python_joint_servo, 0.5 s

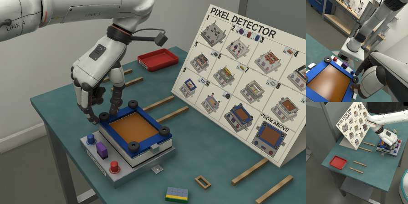R joints -1 20 84 -52 147 133, 489 9 93, 0 -1 -100, -98 20 0, 16, tips 21 40 176, 22 93 178, 10 61 105, -14 57 93, -30 56 85. Torso joints 355. Base. Camera 68 -517 611, 61 52 -59, 64 -77 -2
arm.servo_j([-0.012, 0.344, 1.470, -0.915, 2.572, 2.327])
arm.gripper.move(0.016)
arm.move_thumb(0.021, 0.040, 0.176)
arm.move_index(0.022, 0.093, 0.178)
arm.move_middle(0.010, 0.061, 0.105)
arm.move_ring(-0.014, 0.057, 0.093)
arm.move_little(-0.030, 0.056, 0.085)
torso.move(0.355)
base.move(0.000, 0.000, 0.000)

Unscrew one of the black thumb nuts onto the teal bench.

arm.servo_j([0.006, 0.340, 1.475, -0.875, 2.559, 2.362])
arm.gripper.move(0.015)
arm.move_thumb(0.022, 0.042, 0.176)
arm.move_index(0.021, 0.092, 0.177)
arm.move_middle(0.009, 0.062, 0.105)
